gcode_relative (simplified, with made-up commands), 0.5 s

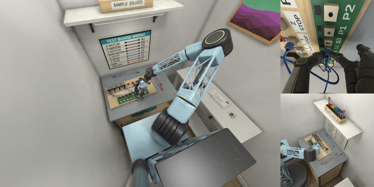R 537 10 61, 2 54 -84, -100 -3 -5, 8, tips 0 -16 175, 30 99 174, 0 16 178, -30 104 173. Base. Camera 5 178 899, 50 -20 -84, -37 -93 0

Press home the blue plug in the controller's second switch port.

G91 G1 X0.1 Y-1.0 Z-7.2 A0.0 B0.0 C0.0 S0.0
M100 (index) 0.0 -2.1 1.0
